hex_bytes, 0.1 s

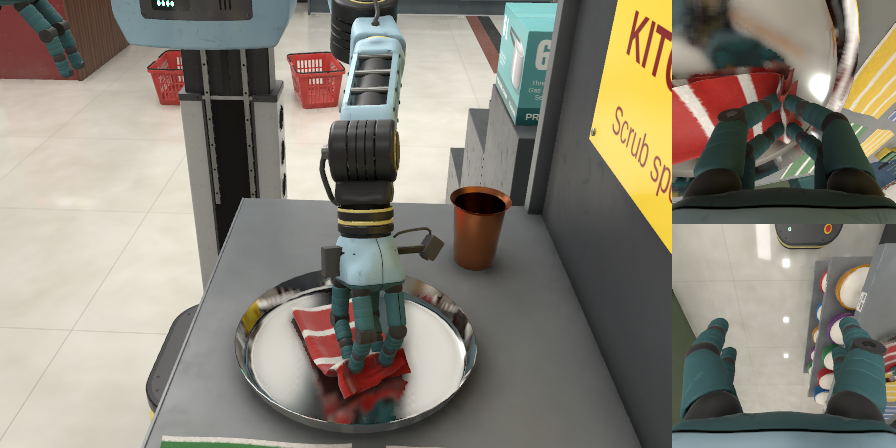R -421 248 870, 0 100 0, 100 0 -6, 112, tips 19 -66 131, 19 66 131, -19 66 131, -19 -66 131. L 35 477 546, 2 93 -38, 36 -36 -86, 0, tips 18 7 131, 19 -8 132, -19 -6 131, -19 9 131. Camera 507, 0 50 87, 100 0 0

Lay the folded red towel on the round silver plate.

8008008008008008000008008008008008008008008008008008008007FD7F97F9800800800FFF800800800800800800800800800800800800
